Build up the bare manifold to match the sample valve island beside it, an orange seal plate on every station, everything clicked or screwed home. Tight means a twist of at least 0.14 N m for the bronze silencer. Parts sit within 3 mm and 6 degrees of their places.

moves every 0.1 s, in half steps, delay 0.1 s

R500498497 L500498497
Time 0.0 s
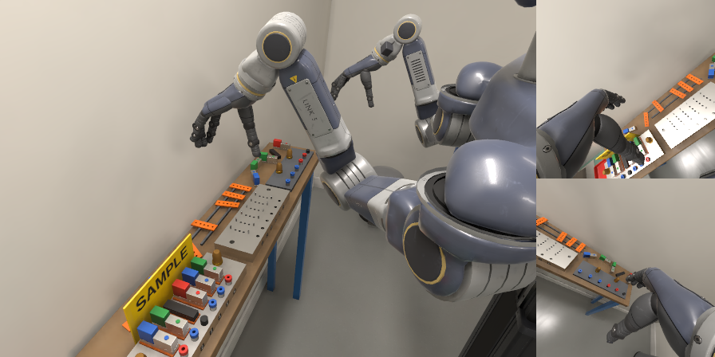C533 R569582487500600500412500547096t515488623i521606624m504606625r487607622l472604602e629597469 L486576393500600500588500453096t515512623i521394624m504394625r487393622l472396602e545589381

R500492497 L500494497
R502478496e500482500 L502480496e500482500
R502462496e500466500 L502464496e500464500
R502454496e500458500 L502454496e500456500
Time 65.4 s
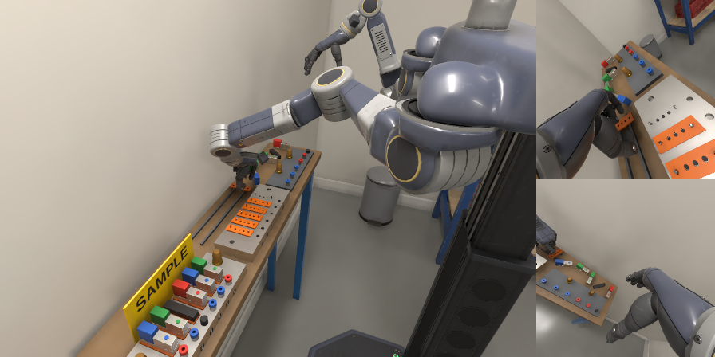C533 R551569521500600500407500536096t515488623i521606624m504606625r487607622l472604602e613585510 L486642463496600505463503407021t517479607i517428608m507456574r490460566l478460559e539559416

L482526529
L497526506501498502500
L502516496
hold
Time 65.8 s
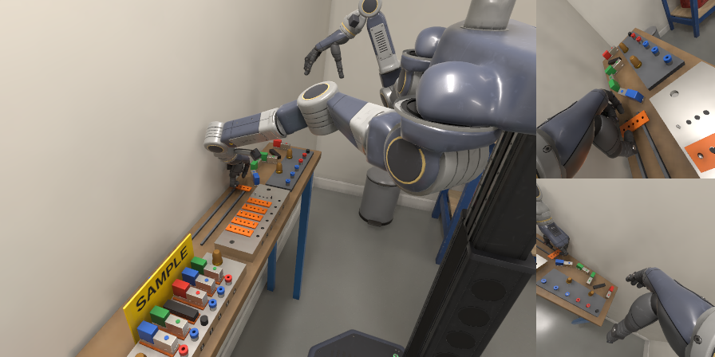C533 R551569521500600500407500536096t515488623i521606624m504606625r487607622l472604602e613585510 L482647469494600503464501407021t517478607i517428608m507456574r490460566l478460559e535564414

hold
hold
L501512497
L502524496
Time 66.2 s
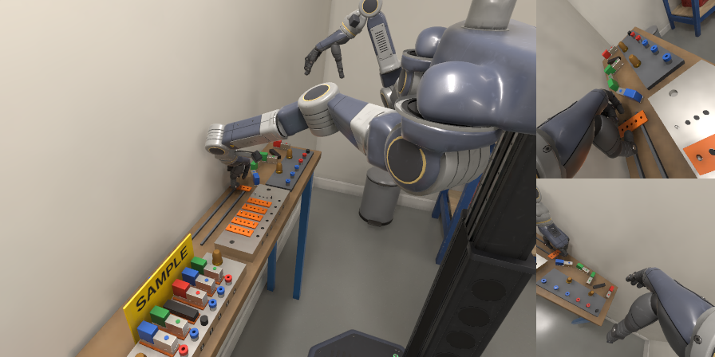C533 R551569521500600500407500536096t515488623i521606624m504606625r487607622l472604602e613585510 L483648469494600504464501407021t517478607i517428608m507456574r490460566l478460559e535565414

L502526496
L501518497
L502508496
L502500496
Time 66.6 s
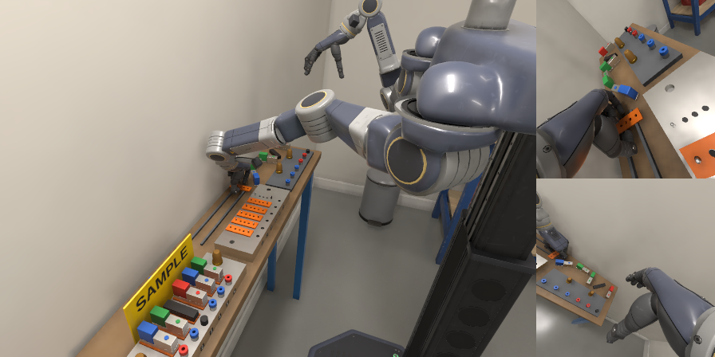C533 R551570521500600500407500536096t515488623i521606624m504606625r487607622l472604602e613585510 L483653469494600503464501407021t517478607i517428608m507456574r490460566l478460559e534568413

hold
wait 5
Lt500496500i500505500
L501498497
Li501505500
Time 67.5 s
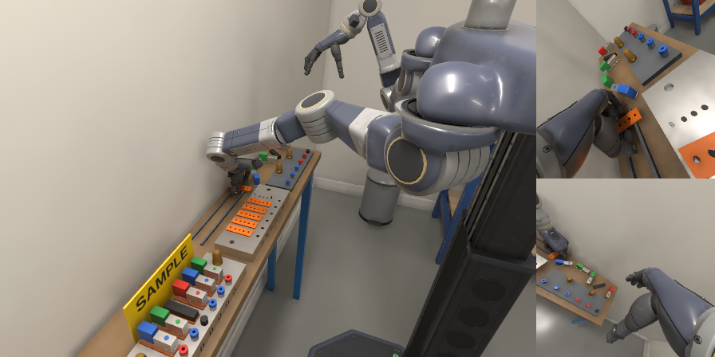C533 R551569521500600500407500536096t515488623i521606624m504606625r487607622l472604602e613585510 L483653469494600503464501407018t517477607i517430608m507456574r490460566l478460559e534568413

Lt501498500i501505500
Lt501498500i501505500
Lt500498500i500505500
Lt500497500i500505500
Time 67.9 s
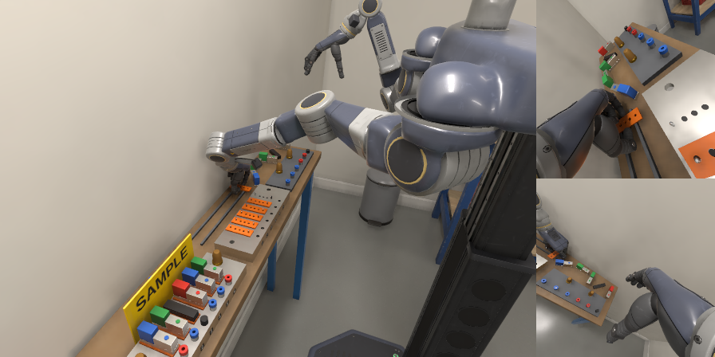C533 R551569521500600500407500536096t515488623i521606624m504606625r487607622l472604602e613585510 L483653469494600503464501407012t517473607i518436608m507456574r490460566l478460559e534568413

Lt500500499i500501499
Lt500498499i500503498m500500498r500500498l501500499
Lt501497498m500500497r500500497l501500497
Lt501496499i501504499m500500497
Li501505498m500500497r500500497
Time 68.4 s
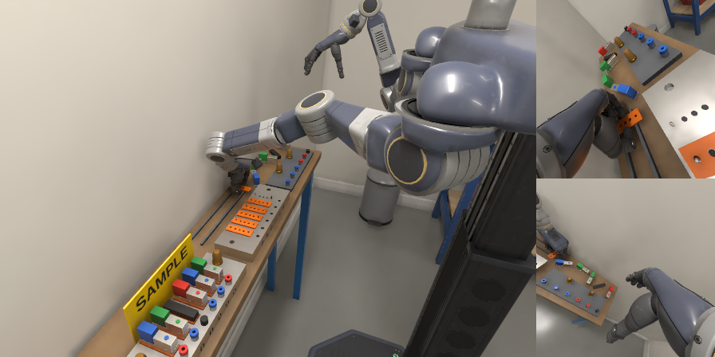C533 R551569521500600500407500536096t515488623i521606624m504606625r487607622l472604602e613585510 L483653469494600503464501407010t518472606i518437608m507456571r490460563l479460557e534568413

Lt499497499m500500497r500500497l500500498
Lm500500497l500500498
Lm500500497r500500497l500500498
L502486496
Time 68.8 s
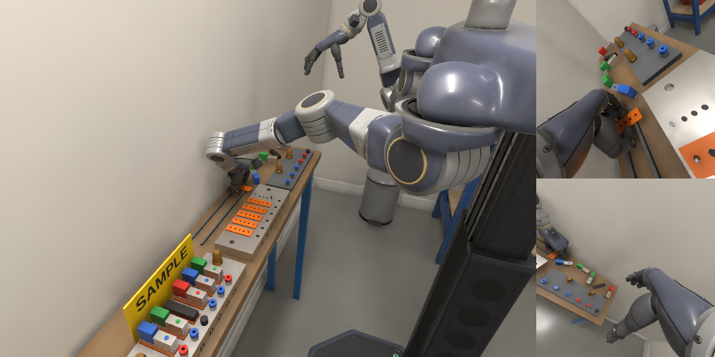C533 R551569521500600500407500536096t515488623i521606624m504606625r487607622l472604602e613585510 L483653469494600503464501407010t518471607i518437608m507456568r490460560l479460555e534568413

L501466497m500500497r500499498l500499498
L511450487e517460513
L530446464498500497500
L550454446495500491500m500499499r499498499
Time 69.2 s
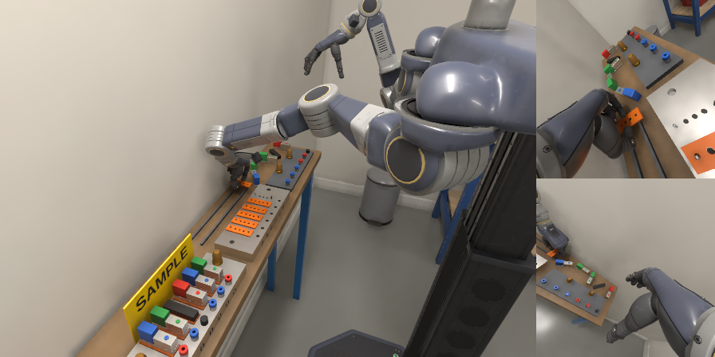C533 R551570521500600500407500536096t515488623i521606624m504606625r487607622l472604602e613585510 L484645467494600504465501407009t518471607i518437608m507456565r491459558l479459553e539560416

L561470433494500490500
Re500500500 L562486430494500490500e543470510
L554496437494502490500e531478505
L539504452495502491500e520488502
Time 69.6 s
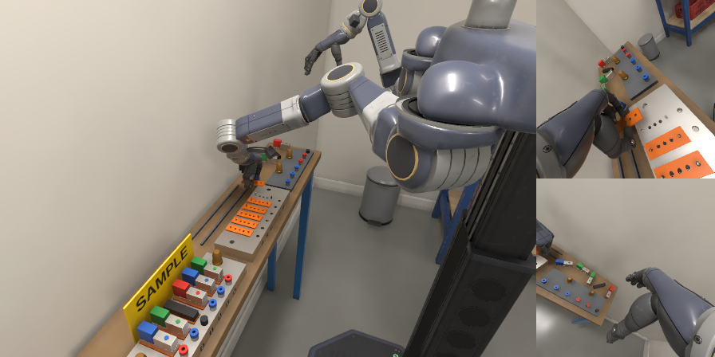C533 R552569521500600500407500536096t515488623i521606624m504606625r487607622l472604602e613585510 L497640453501600500465501406010t518471607i518437608m507455564r490458557l478459552e550553419

L525512472
L512512484498500497500
L505506493
hold
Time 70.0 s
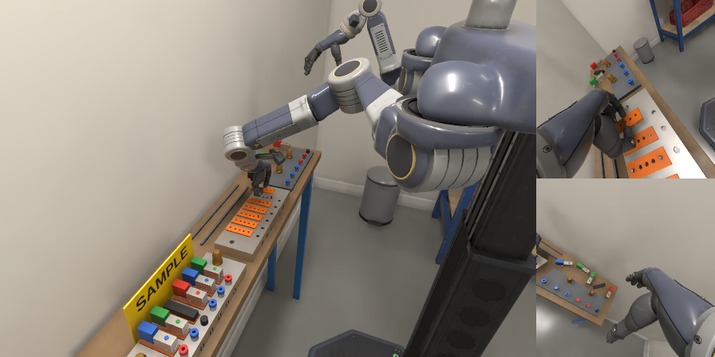C533 R551570521500600500407500536096t515488623i521606624m504606625r487607622l472604602e613585510 L501642448505600498464500407010t518471607i518437608m507455564r490458557l478459552e551553419

hold
hold
L502502496503502505500
L503506498506502510500
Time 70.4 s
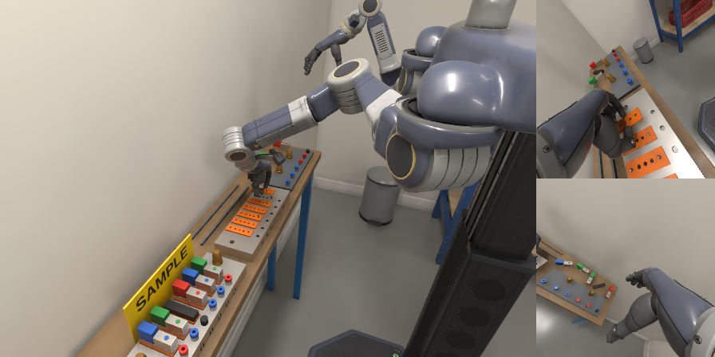C533 R551569521500600500407500536096t515488623i521606624m504606625r487607622l472604602e613585510 L502642448504600499464500407010t518471607i518437608m507455564r490458557l478459552e551553419

L504506500509502511500
L502506499508502509500
L502504499504502507500
hold
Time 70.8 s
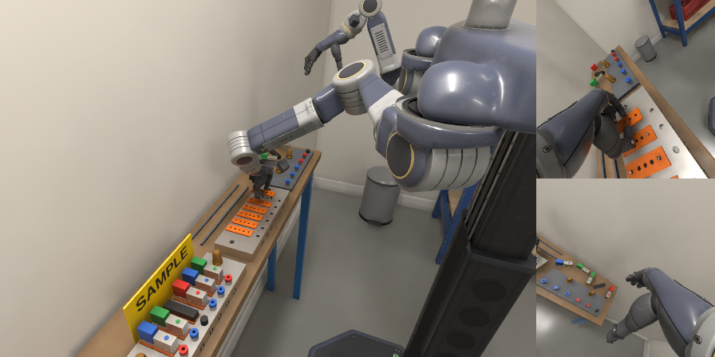C533 R551569521500600500407500536096t515488623i521606624m504606625r487607622l472604602e613585510 L502643449497600504462502407010t518471607i518437608m507455564r490458557l478459552e554554419

hold
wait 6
L502498499502500499500
hold
hold
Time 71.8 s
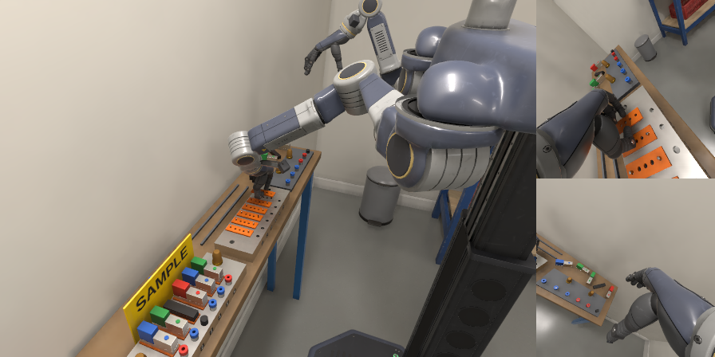C533 R551569521500600500407500536096t515488623i521606624m504606625r487607622l472604602e613585510 L502643449497600504462503407010t518471607i518437608m507455564r490458557l478459552e554554419

L502500496
hold
L502506496
L502510496
L501508497
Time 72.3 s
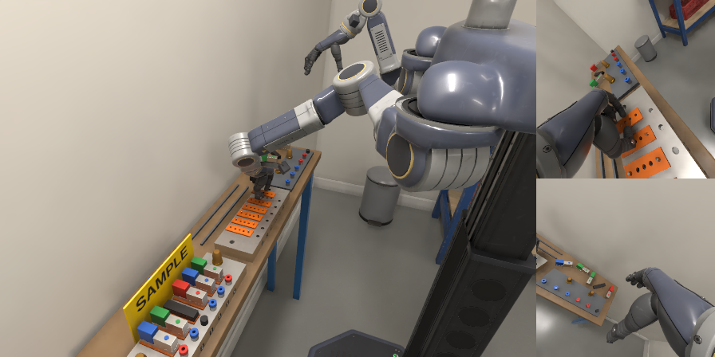C533 R551569521500600500407500536096t515488623i521606624m504606625r487607622l472604602e613585510 L502645449497600504462503407010t518471607i518437608m507455564r490458557l478459552e554554419

L501506497
hold
hold
hold
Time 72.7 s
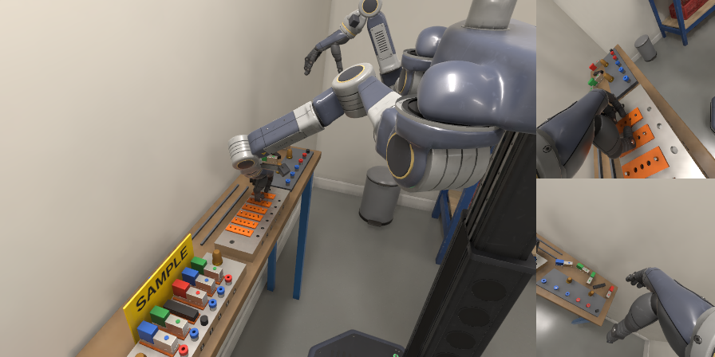C533 R551570521500600500407500536096t515488623i521606624m504606625r487607622l472604602e613585510 L502646449497600504462503407010t518471607i518437608m507455564r490458557l478459552e554555419

hold
L502500496t499499499i501504498
Li500502499
L501502497t500501500i500499500
Lt500502500i500498500
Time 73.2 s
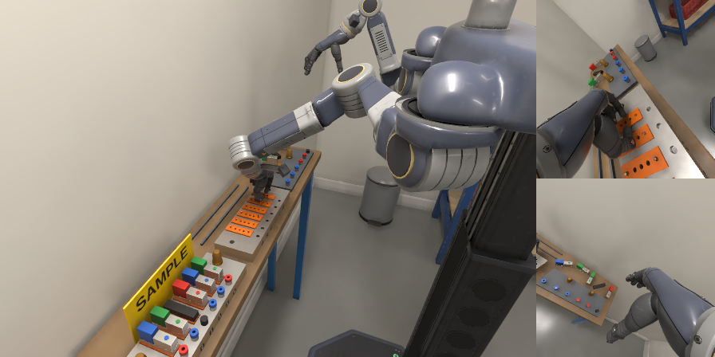C533 R551569521500600500407500536096t515488623i521606624m504606625r487607622l472604602e613585510 L502646449497600504462503407011t517472607i518437608m507455564r490458557l478459552e554555419

L502500499t500504500i500496500
Lt500505501i500495500
Lt499506501i499495499m500501505r500502503l500500502
Lt499505500m500501507r500503504
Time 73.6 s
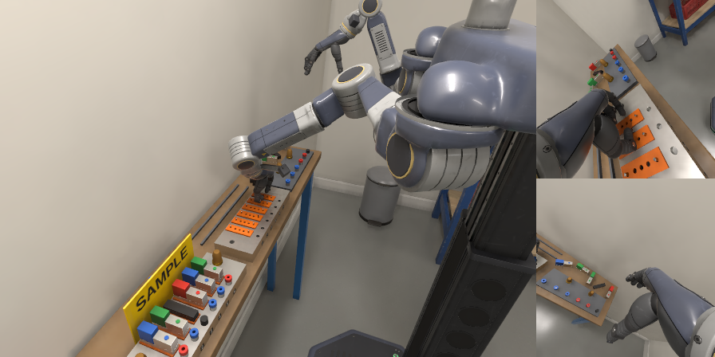C533 R551570521500600500407500536096t515488623i521606624m504606625r487607622l472604602e613585510 L502646449497600504462503407017t517475607i518432608m507456565r490458558l478459553e554555419

Lm500501507r500501506l500501505
Lt500503500m499500505
Lm499500503r500499503l500500503
Lm500500502r500500502l500500502
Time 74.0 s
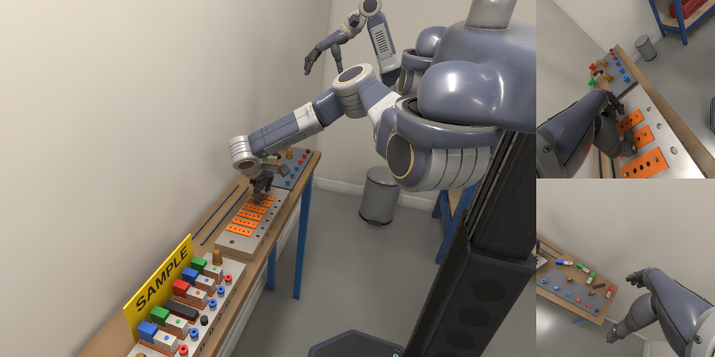C533 R551569521500600500407500536096t515488623i521606624m504606625r487607622l472604602e613585510 L502646449497600504462503407020t517479606i517430607m506456573r490459564l478460558e554555419

Lr500500502
L500500496m500500501
Lt500500501r500500501l501501501
hold
hold
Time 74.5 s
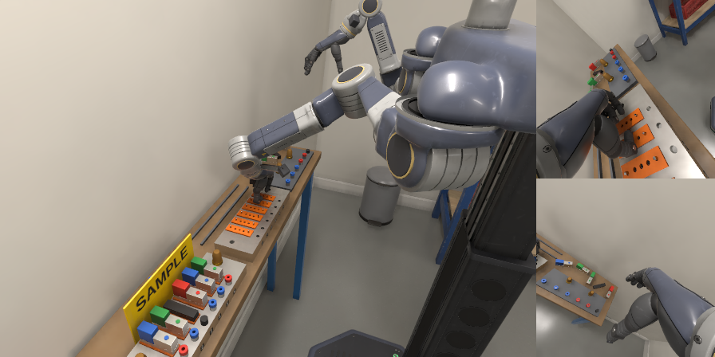C533 R551569521500600500407500536096t515488623i521606624m504606625r487607622l472604602e613585510 L502646448497600504462502407020t517478607i517430607m506457574r490460566l479461560e554555419

hold
Ri501500500r500492501l500499501
Ri502500500m501500500r500462496l502480507 Lt500500501
Rm502500500r502437471l505448498 Lt500499500
Ri502500500r502447450l507438471
Rr502474452l505459452
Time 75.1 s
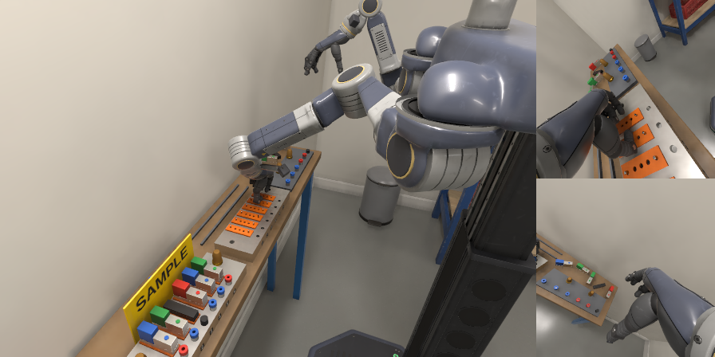C533 R551569521500600500407500536096t515488623i523605624m505606625r488552606l475565607e613585510 L502646448497600504462502407019t517477607i517430607m506457574r490460566l479461560e554555419

Rr501496473l502486462
Rl500500483 Lt500501500
hold
Rr500500499l500501498
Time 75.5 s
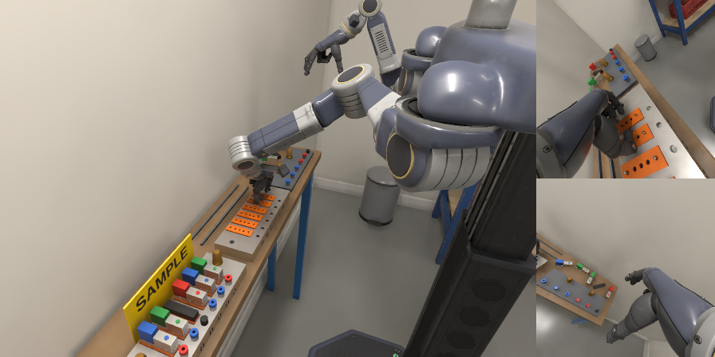C533 R551570521500600500407500536096t515488623i524605624m506606625r490540567l478538561e613585510 L502646449497600504462502407019t517477606i517430607m506457574r490460566l479461560e554555419

R496508493500492500500t500508501i500489501m500492500r500500499e510504497 L502488496
R487524485500480500500t500512501i500485501m500488500e517510493 L502466496
R476542474500466500500t500512501i500487500m500488500l501500499e523516487 L499452478500498500500t500499500e506464499
R465556467500450500500t500512500i500489500m500488500e529512486 L491452443500492500500e500462496
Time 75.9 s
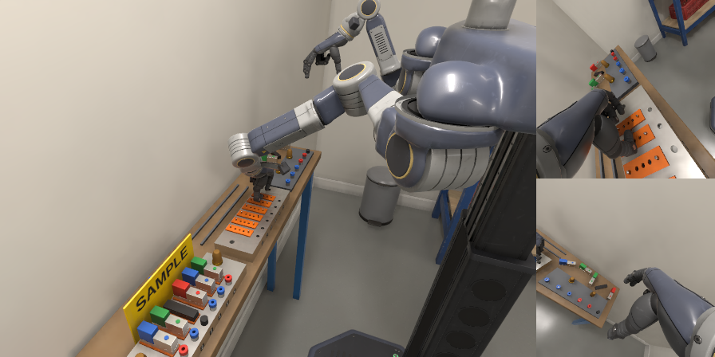C533 R549573519501600500403501526082t515497624i524592626m506597625r490540566l478539560e617586509 L502642448497600504462503407019t517478606i517430607m506456574r490460566l479461560e555551419

R458568462501442502500t500513500i500488500m500488500e529510486 L484458415500488500500e491470496
R455574461501440502500t500513500i500488500m500488500e512516489 L480466401499486498500e482478497
R455574461500438500500t500512500i500488500m500488500e485526490 L480472396499484498500e474484492
R456574463500436500500t500511500i500495500m500488500e467532491 L480476396499484498500e467488491
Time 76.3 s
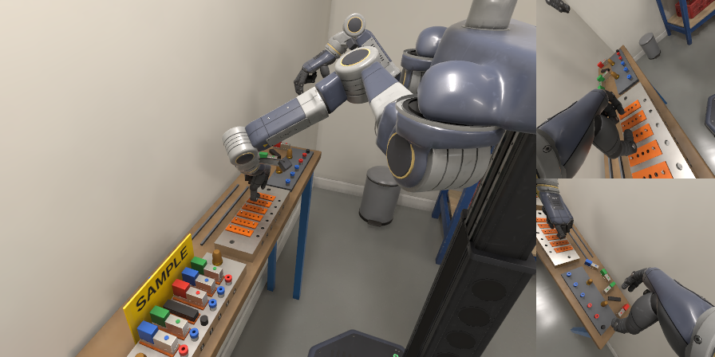C533 R540589512501600500402501482053t515512624i524578625m506582625r490540566l479539559e618590507 L498633429497600504471502404018t517477606i517430607m506456574r490460566l479461560e551545418

R456574463501438502500t500509500i500495500m501493500e461530492 L480476396499486498500e458492492
R457574460499438503500t500502500i500496500m501495500e458524494 L480474396497486499500e455494489
R457574460500438500500t500503500m500497500e452518497 L481474398497486499500e448496486
R454576460500438500500t500503499m500497499e445512501 L481476398499484498500e442498483
